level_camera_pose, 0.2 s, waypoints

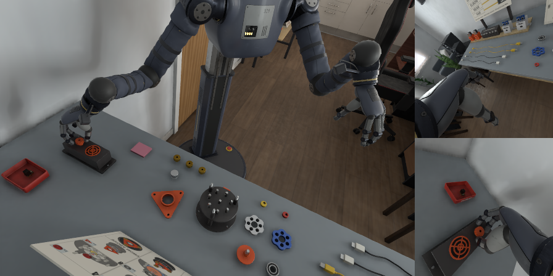R -352 603 548, 0 100 0, -100 0 1, 20, tips 17 28 123, 34 67 125, 5 59 122, -10 43 56, -22 42 51. L 507 435 530, 0 100 0, -38 0 92, 96, tips 15 12 123, 21 -106 124, 4 -106 125, -13 -107 122, -28 -104 102. Base. Camera 675, 9 70 70, 99 -13 0
R412651387500600500400500501020t500500500i500500500m500500500r500500500l500500500 L627609383500600500462500592096t500500500i500500500m500500500r500500500l500500500 B500500500

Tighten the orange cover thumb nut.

R412647387500600500400500500046t499489501i494509501m501518503r500498506l500498505
